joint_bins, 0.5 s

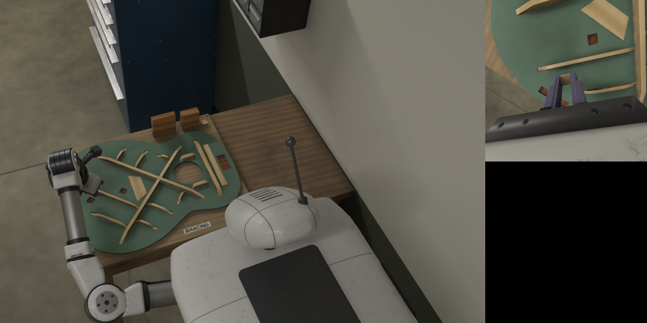R joints -90 97 66 93 70 99 35, 650 303 50, 22 -22 -95, -71 -71 0, 17. Torso joints 456. Base. Camera -342 364 1404, 54 -30 -78, -40 -91 7

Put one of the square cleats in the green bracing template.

126 122 132 130 133 125 133 0 128 128 128 128
